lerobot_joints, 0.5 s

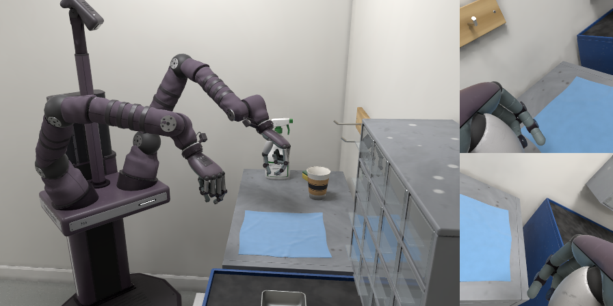R joints -15 43 21 71 129 -48 -146, 659 102 160, 1 0 -100, 97 26 1, 6, tips 16 23 138, 16 54 137, 6 35 78, -9 32 69, -22 32 61. L joints 15 10 5 105 -33 23 36, 628 395 163, 13 -22 -97, -91 -41 -3, 6, tips 16 -23 138, 16 -53 137, 7 -35 78, -9 -33 68, -22 -32 61. Torso joints 505. Camera 1589 -551 726, -74 58 -34, 62 78 -2
{"right_j1.pos": -14.8, "right_j2.pos": 42.6, "right_j3.pos": 20.7, "right_j4.pos": 71.1, "right_j5.pos": 128.7, "right_j6.pos": -48.3, "right_j7.pos": -145.9, "right_grip.pos": 5, "right_thumb_x.pos": 15.9, "right_thumb_y.pos": 23.3, "right_thumb_z.pos": 138.2, "right_index_x.pos": 16.5, "right_index_y.pos": 53.5, "right_index_z.pos": 137.2, "right_middle_x.pos": 6.3, "right_middle_y.pos": 35.3, "right_middle_z.pos": 77.6, "right_ring_x.pos": -9.1, "right_ring_y.pos": 32.3, "right_ring_z.pos": 68.5, "right_little_x.pos": -21.9, "right_little_y.pos": 32.0, "right_little_z.pos": 61.5, "left_j1.pos": 14.8, "left_j2.pos": 10.0, "left_j3.pos": 4.6, "left_j4.pos": 104.9, "left_j5.pos": -32.7, "left_j6.pos": 22.6, "left_j7.pos": 36.1, "left_grip.pos": 5, "left_thumb_x.pos": 15.8, "left_thumb_y.pos": -23.0, "left_thumb_z.pos": 137.9, "left_index_x.pos": 16.4, "left_index_y.pos": -53.4, "left_index_z.pos": 137.0, "left_middle_x.pos": 6.5, "left_middle_y.pos": -34.8, "left_middle_z.pos": 78.0, "left_ring_x.pos": -8.8, "left_ring_y.pos": -32.7, "left_ring_z.pos": 68.1, "left_little_x.pos": -21.9, "left_little_y.pos": -32.0, "left_little_z.pos": 61.5, "t1.pos": 505.0}

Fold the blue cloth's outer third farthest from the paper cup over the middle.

{"right_j1.pos": -13.1, "right_j2.pos": 52.5, "right_j3.pos": 23.2, "right_j4.pos": 61.1, "right_j5.pos": 129.6, "right_j6.pos": -45.7, "right_j7.pos": -156.5, "right_grip.pos": 15, "right_thumb_x.pos": 14.5, "right_thumb_y.pos": 18.4, "right_thumb_z.pos": 139.4, "right_index_x.pos": 14.7, "right_index_y.pos": 65.7, "right_index_z.pos": 140.1, "right_middle_x.pos": 6.3, "right_middle_y.pos": 35.4, "right_middle_z.pos": 79.2, "right_ring_x.pos": -9.1, "right_ring_y.pos": 32.5, "right_ring_z.pos": 70.2, "right_little_x.pos": -21.9, "right_little_y.pos": 32.2, "right_little_z.pos": 62.6, "left_j1.pos": 5.1, "left_j2.pos": 29.6, "left_j3.pos": -3.0, "left_j4.pos": 86.2, "left_j5.pos": -41.6, "left_j6.pos": 21.4, "left_j7.pos": 59.2, "left_grip.pos": 15, "left_thumb_x.pos": 14.8, "left_thumb_y.pos": -18.0, "left_thumb_z.pos": 139.9, "left_index_x.pos": 14.4, "left_index_y.pos": -65.4, "left_index_z.pos": 141.0, "left_middle_x.pos": 6.5, "left_middle_y.pos": -34.8, "left_middle_z.pos": 80.0, "left_ring_x.pos": -8.8, "left_ring_y.pos": -31.7, "left_ring_z.pos": 70.1, "left_little_x.pos": -21.9, "left_little_y.pos": -32.0, "left_little_z.pos": 62.5, "t1.pos": 505.0}
